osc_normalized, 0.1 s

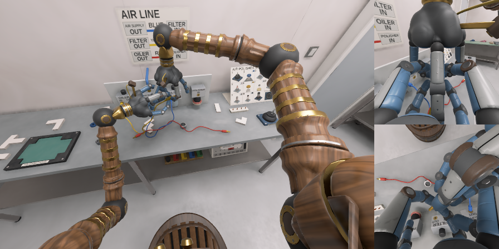R 695 -21 270, 0 0 -100, 86 52 0, 10, tips 0 -13 162, 116 0 177, 0 16 162, -116 0 177. L 677 11 301, 51 -86 -7, -58 -40 71, 48, tips 0 33 179, 34 0 179, 0 -35 178, -34 0 179. Base. Camera 117 -13 670, 68 -11 -73, -17 -99 0

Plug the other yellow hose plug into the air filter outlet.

[0.000, 0.000, 0.000, 0.000, 0.000, 0.000, 1.00, 0.000, 0.000, 0.000, 0.000, 0.000, 0.000, 0.000, 0.000, 0.000, 0.000, 0.000, 0.000, 0.008, -0.015, -0.044, 0.000, 0.000, 0.000, 0.64, 0.000, 0.030, 0.029, 0.062, 0.000, 0.042, 0.000, -0.059, 0.035, -0.058, 0.000, 0.036, 0.000, 0.000, 0.000]
